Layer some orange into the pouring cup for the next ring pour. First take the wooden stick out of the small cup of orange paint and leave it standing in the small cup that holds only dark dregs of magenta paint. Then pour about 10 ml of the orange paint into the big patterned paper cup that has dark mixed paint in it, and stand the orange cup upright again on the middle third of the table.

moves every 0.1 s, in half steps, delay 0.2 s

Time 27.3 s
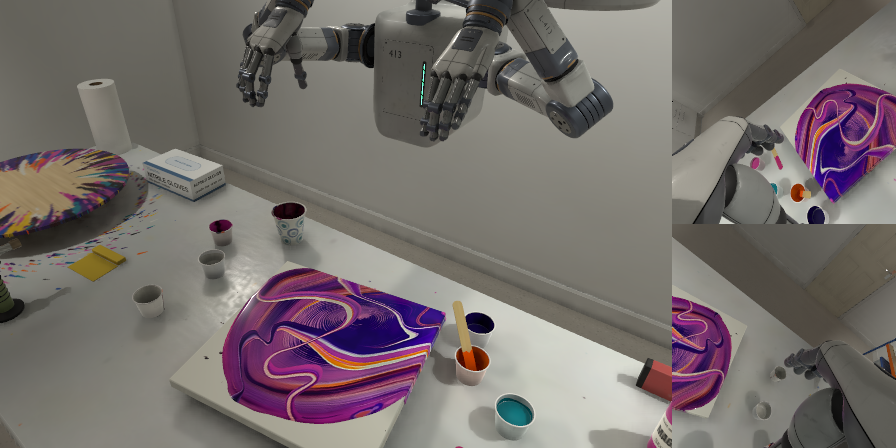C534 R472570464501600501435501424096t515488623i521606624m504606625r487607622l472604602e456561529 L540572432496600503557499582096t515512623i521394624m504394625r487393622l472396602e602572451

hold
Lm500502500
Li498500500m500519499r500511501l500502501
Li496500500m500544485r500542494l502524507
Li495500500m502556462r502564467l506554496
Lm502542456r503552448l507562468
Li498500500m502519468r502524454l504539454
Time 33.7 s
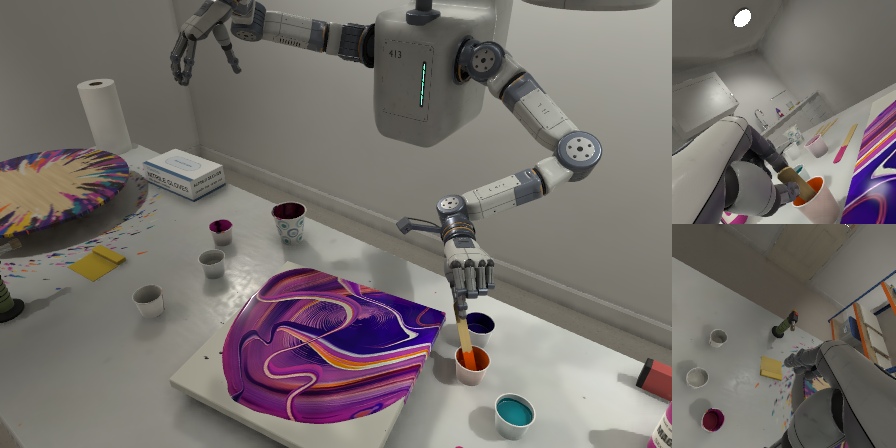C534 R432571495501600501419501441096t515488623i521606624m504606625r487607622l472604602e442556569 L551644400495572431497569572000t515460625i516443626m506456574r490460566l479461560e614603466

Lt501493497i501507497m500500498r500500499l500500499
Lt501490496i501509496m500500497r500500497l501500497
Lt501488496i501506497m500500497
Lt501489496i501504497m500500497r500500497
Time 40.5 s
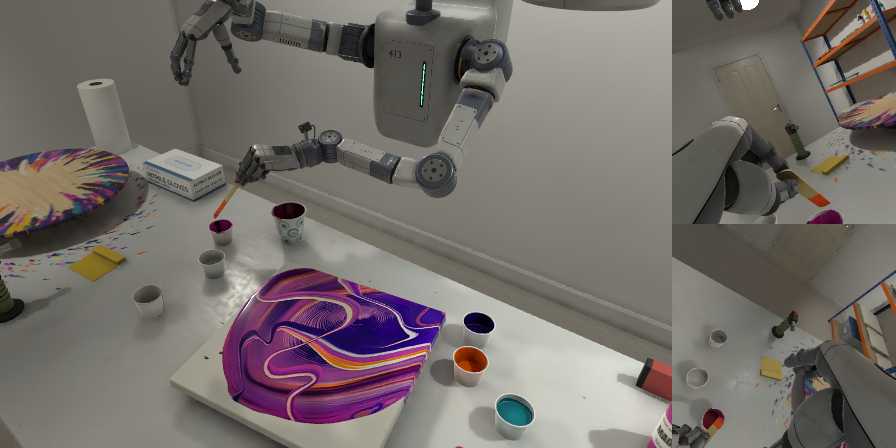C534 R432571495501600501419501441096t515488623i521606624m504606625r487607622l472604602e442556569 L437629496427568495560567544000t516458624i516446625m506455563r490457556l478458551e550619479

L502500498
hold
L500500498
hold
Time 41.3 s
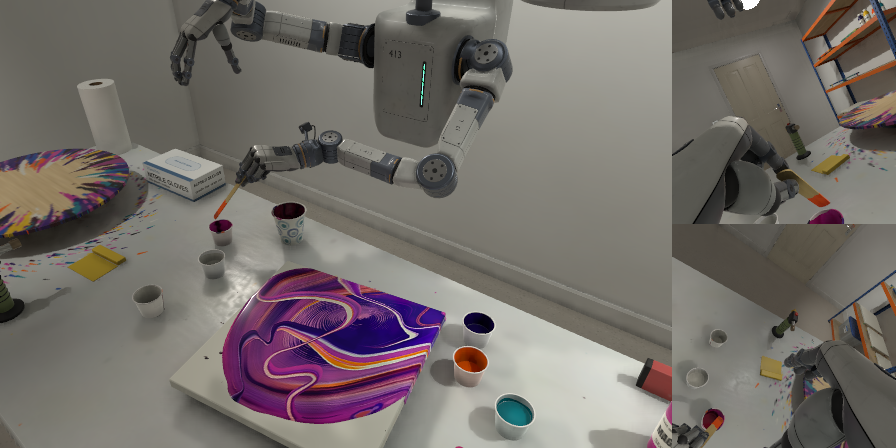C534 R432571495501600501419501441096t515488623i521606624m504606625r487607622l472604602e442556569 L438630495427568494559567544000t516458624i516446625m506455563r490457556l478458551e550619478

L498544498500494502500
L494540498
L494536498e498502508
L498522498
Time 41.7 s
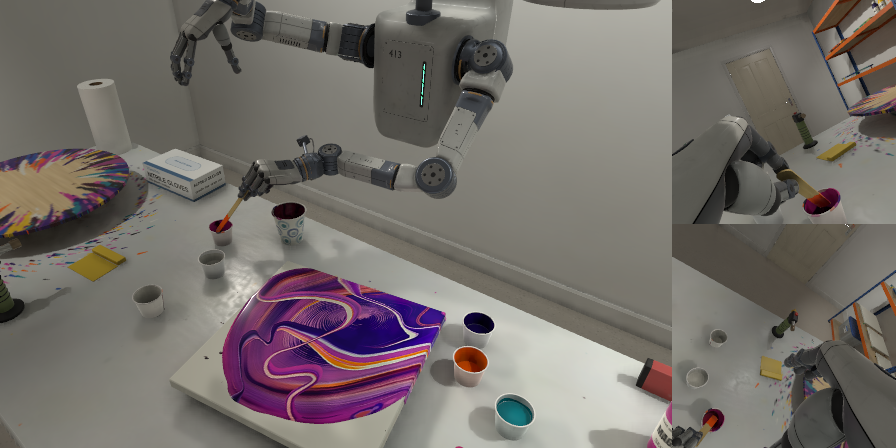C534 R432571495501600501419501442096t515488623i521606624m504606625r487607622l472604602e442556569 L438640494427568489556568548000t516458624i516446625m506455563r490457556l478458551e551624484

L498506500
hold
L500500500
Lt501493498i501509497
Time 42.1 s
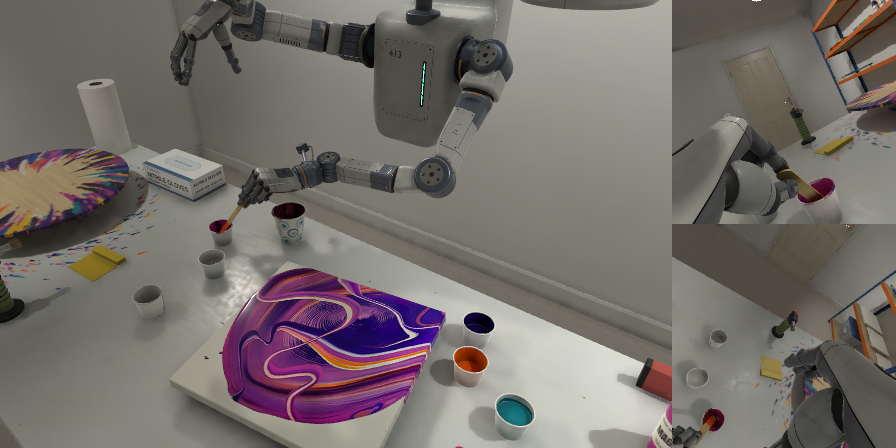C534 R432571495501600501419501441096t515488623i521606624m504606625r487607622l472604602e442556569 L437643494427568489556568548000t516458624i516446625m506455563r490457556l478458551e551624485

hold
Li501508497
Lt501497499i501503499
Lt501500500i500499500
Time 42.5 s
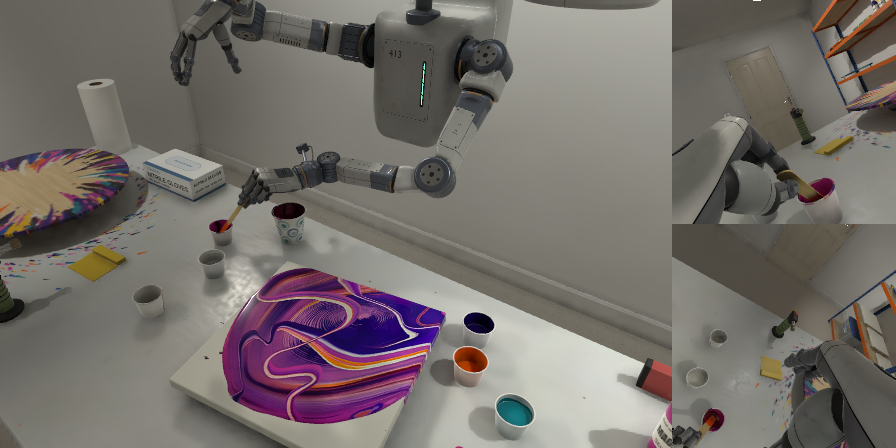C534 R432571495501600501419501441096t515488623i521606624m504606625r487607622l472604602e442556569 L437643494428568489556568548000t515459625i516446625m506455563r490457556l478458551e551624485

Lt500502500i499497500
Lt500504500i499495500
Lt500514499i499487499m500500502r500502502l500501501
Lt500516500i499487500m500500504r500502506l501502505
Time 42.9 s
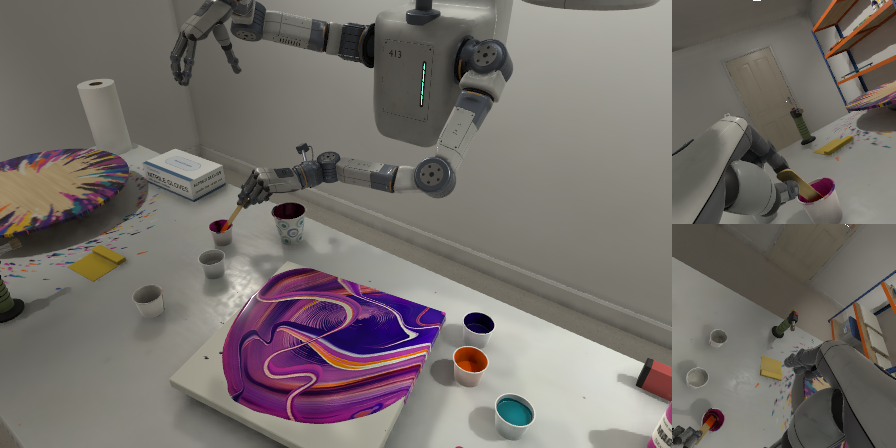C534 R432571495501600501419501441096t515488623i521606624m504606625r487607622l472604602e442556569 L437643494428568489556568548000t515460625i516444626m506455563r490457556l478458551e551624485

Lt500512500m500500505r500501505l500502504
Lm500501504r500501503l501502504
Lt500501500m500502505r500500505l500501505
Lm500501504
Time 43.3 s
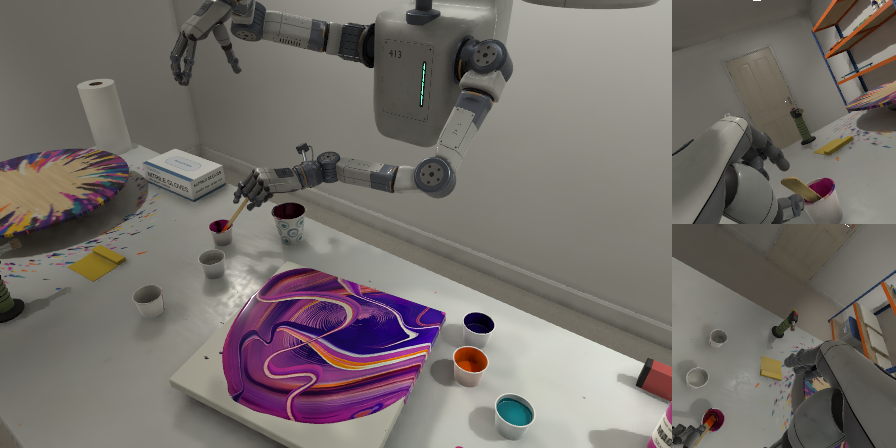C534 R432571495501600501419501441096t515488623i521606624m504606625r487607622l472604602e442556569 L437643494428568489556568548017t515475625i515431625m506455567r490459561l478460555e551624485

Li500501500m500500505r500500504
Lm500500502
Lm500500502
hold
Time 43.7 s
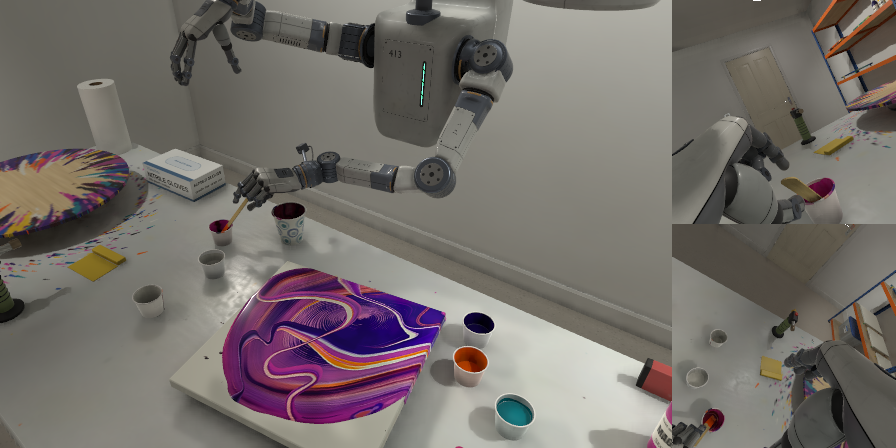C534 R432571495501600501419501441096t515488623i521606624m504606625r487607622l472604602e442556569 L437643494428568489556568548017t515475624i515431625m506457573r490460565l478461559e551624485

Lt500502500i500498500
L514486505t500514500i500486500
L532468510t500520500i500480500
L544454506500498500500i500483500
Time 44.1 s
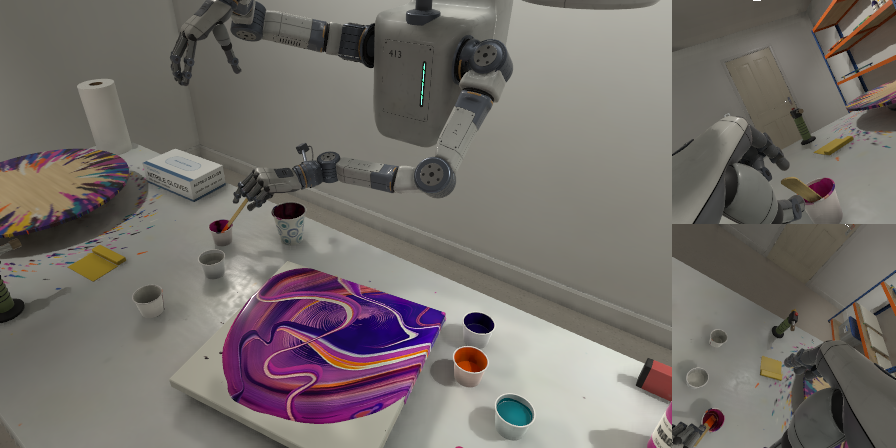C534 R432571495501600501419501441096t515488623i521606624m504606625r487607622l472604602e442556569 L438643494428568489556568548018t515476625i515430626m507457574r490460566l478461559e551624485

L548444501502496500500
L553440483504494498500e530492468
L556440457506490498500e534486458
L564452435510482501500e544490462
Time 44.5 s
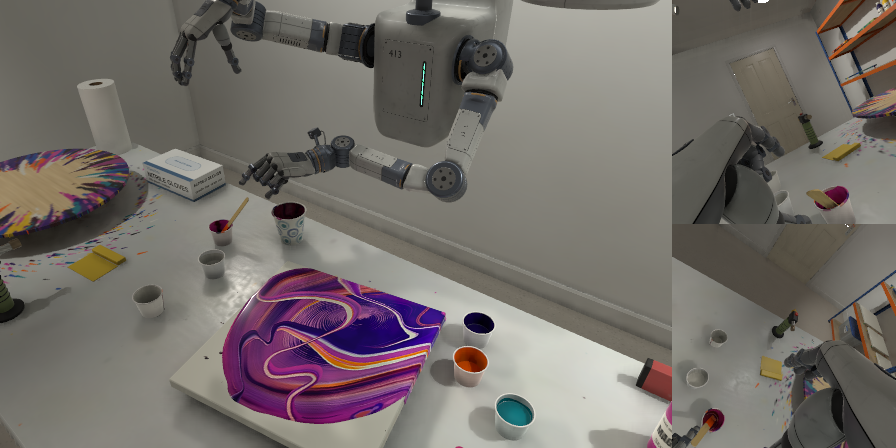C534 R432571495501600501419501441096t515488623i521606624m504606625r487607622l472604602e442556569 L447633495428568488555567550046t515495625i515411626m506457574r490460566l478461559e556625482

L568474428514476501500e554498473
L572488422518470501500e559502481
L573498418518468501500e559502485
L572506420518468499500e559500489
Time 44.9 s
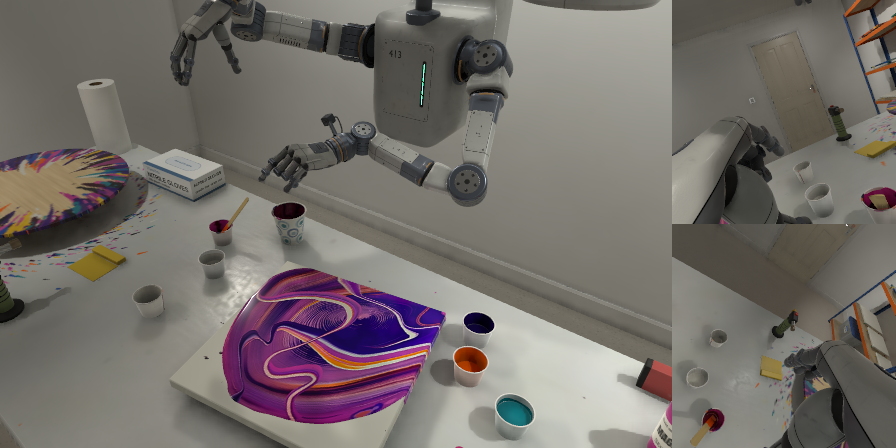C534 R432571495501600501419501441096t515488623i521606624m504606625r487607622l472604602e442556569 L462624480430569484547562563047t515496624i515411626m506457574r490460566l478461559e566623474

L572510422518468499500e557498491
L572512420520468501500e556494493
L573512418520466501500e557490491
L575510418518466499500e553486491
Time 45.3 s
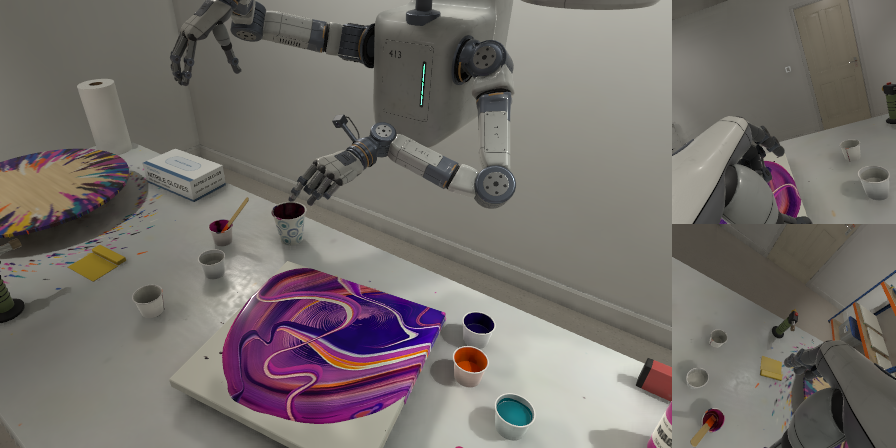C534 R432571495501600501419501441096t515488623i521606624m504606625r487607622l472604602e442556569 L479626463434572478530552580047t515496624i515411626m506457574r490460566l478461559e578623471

L572508422518468499500e551484491
L572508424518468499500e547480489
L572506424518468501500
L572508424518468501500
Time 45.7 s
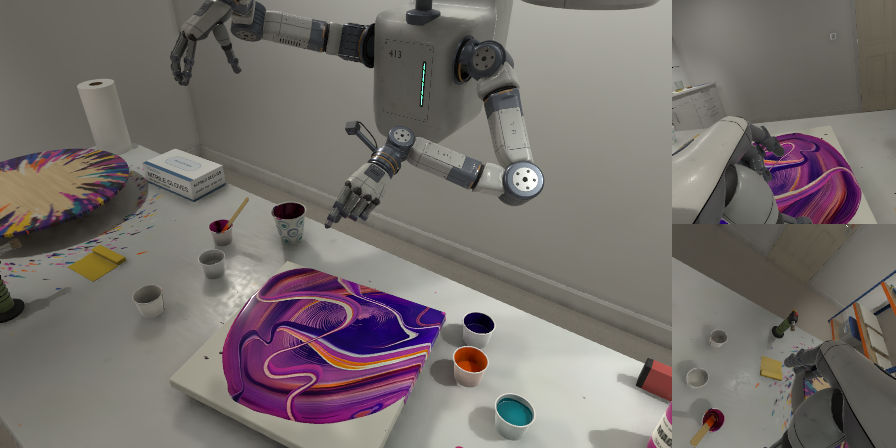C534 R432571495501600501419501441096t515488623i521606624m504606625r487607622l472604602e442556569 L496629445440575473509540591047t515496624i515411626m506457574r490460566l478461559e591620469

L574508422518468499500
L572508420518468499500e537472490
L572508420518468499500e533470488
L572506420518468499500e529470490
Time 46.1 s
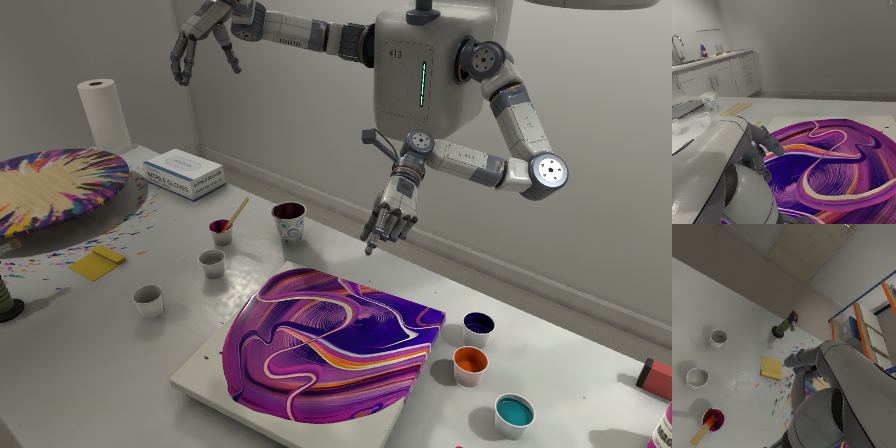C534 R432571495501600501419501441096t515488623i521606624m504606625r487607622l472604602e442556569 L513631428446579470486527595047t515496624i515411626m506457574r490460566l478461559e600615468

L572506420518468499500e523474491
L572506420518468501500e518476493
L572508422518468501500e516478493
L574518424518470499500
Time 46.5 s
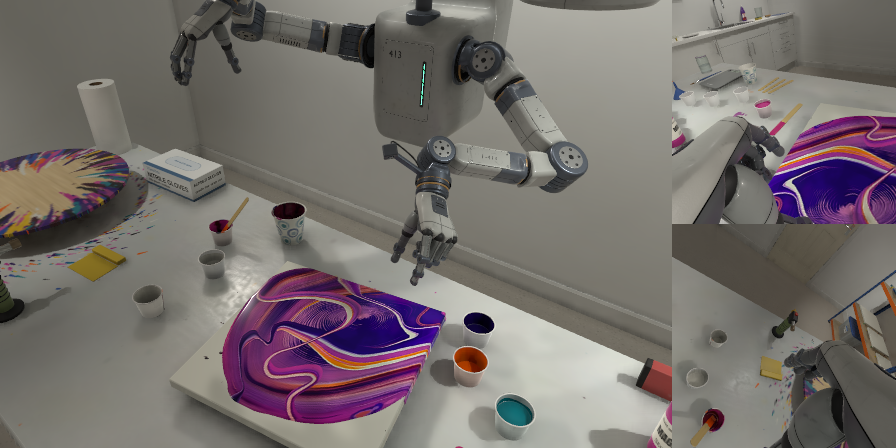C534 R432571495501600501419501441096t515488623i521606624m504606625r487607622l472604602e442556569 L530634411454583470464513592047t515496624i515411626m506457574r490460566l478461559e607609466

L576530422516472499500
L568538428514476501500
L557542437510480501500
L545538450508484498500
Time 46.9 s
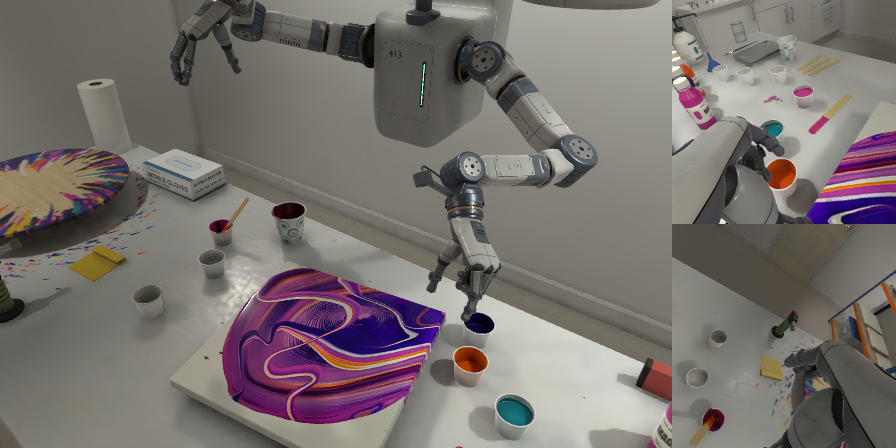C534 R432571495501600501419501441096t515488623i521606624m504606625r487607622l472604602e442556569 L547639395460587472445502583047t515496624i515411626m506457574r490460566l478461559e610605465

L532532466506490498500
L517520481502494500500
L506508492
hold
